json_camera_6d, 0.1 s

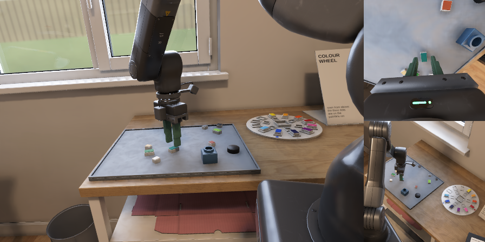R -27 59 654, 8 94 32, 61 21 -77, 33. Base. Camera 312, -7 -94 -32
{"arm": {"position": [-0.027, 0.059, 0.654], "rotation": [0.792, -0.253, 0.555, 0.605, 0.213, -0.767], "gripper": 0.033}, "base": [0.000, 0.000, 0.000]}

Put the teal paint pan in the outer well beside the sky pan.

{"arm": {"position": [-0.027, 0.061, 0.655], "rotation": [0.792, -0.250, 0.557, 0.606, 0.215, -0.766], "gripper": 0.033}, "base": [0.000, 0.000, 0.000]}
